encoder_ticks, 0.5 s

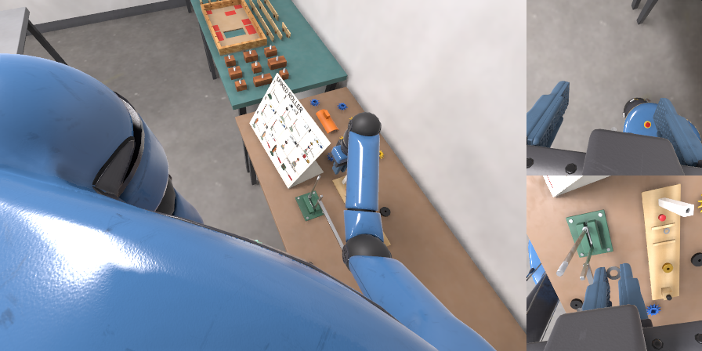R joints -25 28 80 0 -109 -25, 547 4 1047, 0 0 -100, 76 -64 0, 14. L joints 87 -10 128 24 -106 -58, 182 518 1055, 40 15 -91, 34 -94 0, 94. Torso joints 841. Base. Camera 84 33 1747, 39 23 -89, 51 -86 0
1760,2370,2964,2045,809,1767,14,3039,1931,3507,2319,841,1390,94,841,0,0,2048

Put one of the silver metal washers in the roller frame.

1732,2358,2987,2046,797,1795,10,3039,1931,3506,2319,841,1389,94,841,0,0,2048
